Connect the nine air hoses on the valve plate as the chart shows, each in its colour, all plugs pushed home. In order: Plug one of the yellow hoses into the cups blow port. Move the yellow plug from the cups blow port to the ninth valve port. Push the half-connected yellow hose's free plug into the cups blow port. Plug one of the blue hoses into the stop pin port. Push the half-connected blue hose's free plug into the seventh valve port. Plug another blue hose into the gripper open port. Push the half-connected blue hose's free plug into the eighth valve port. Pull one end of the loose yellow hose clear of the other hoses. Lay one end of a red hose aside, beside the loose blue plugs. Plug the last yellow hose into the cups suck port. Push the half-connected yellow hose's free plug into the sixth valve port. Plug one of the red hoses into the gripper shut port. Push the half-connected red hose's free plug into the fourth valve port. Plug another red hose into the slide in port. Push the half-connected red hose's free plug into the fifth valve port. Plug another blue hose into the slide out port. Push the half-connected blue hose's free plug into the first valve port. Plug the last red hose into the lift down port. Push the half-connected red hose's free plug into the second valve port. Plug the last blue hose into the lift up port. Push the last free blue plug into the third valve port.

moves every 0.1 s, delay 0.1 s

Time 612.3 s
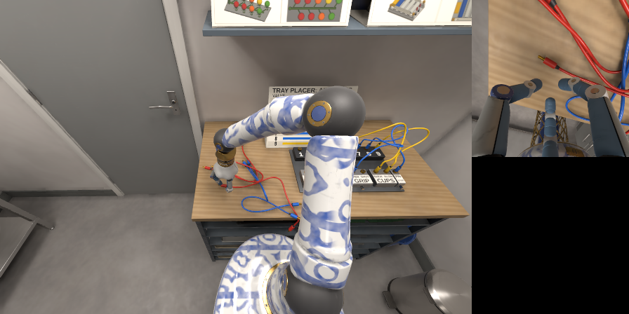C550 R491664357498600501599502484030t500477646i520511647m480512647e541550318 E500550

Rt500478501
R500500500t500478500
Rt500484500i498499500
hold
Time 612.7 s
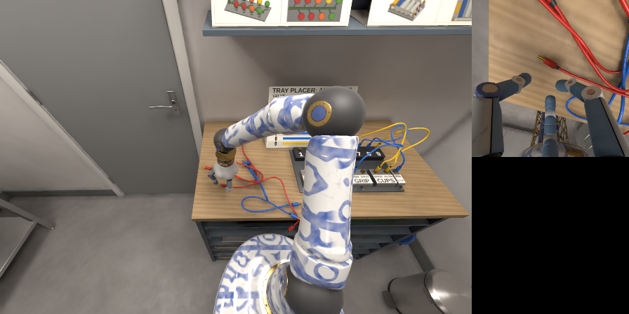C550 R491664357498600501599502484038t500454647i515509647m484509647e541550318 E500550

hold
hold
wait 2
R504506507
R508514514
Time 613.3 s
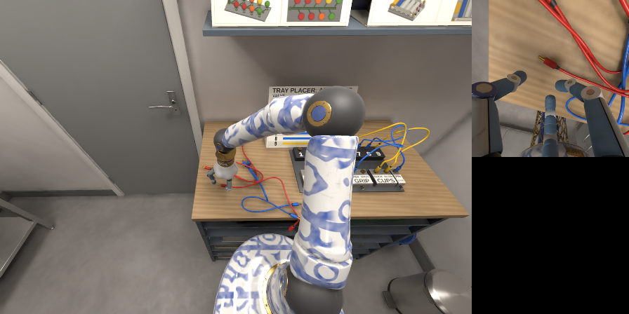C550 R491665358498600501599502484040t500451647i515509647m485509647e541550319 E500550

R508522514
R506524508
R503515503
R501505501
